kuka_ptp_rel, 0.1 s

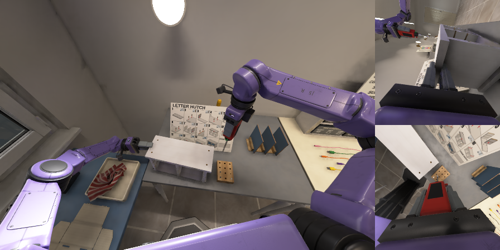R joints 124 64 76 120 70 121 -23, 409 -238 379, -1 0 -100, 61 -80 0, 46. L joints 77 28 50 49 61 -108 -7, 531 119 164, -24 -97 0, 0 0 -100, 16. Torso joints 840. Base. Head -10 48. Camera 127 -14 755, 66 -12 -74, -17 -98 0

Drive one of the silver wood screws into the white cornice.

R: PTP_REL {A1 -1.41, A2 -2.50, A3 0.65, A4 -1.66, A5 0.17, A6 -1.01, A7 1.33}
R: GRIP(36.0)
L: PTP_REL {A1 0.08, A2 0.05, A3 -0.03, A4 0.14, A5 -0.03, A6 0.08, A7 -0.05}
L: GRIP(0.0)
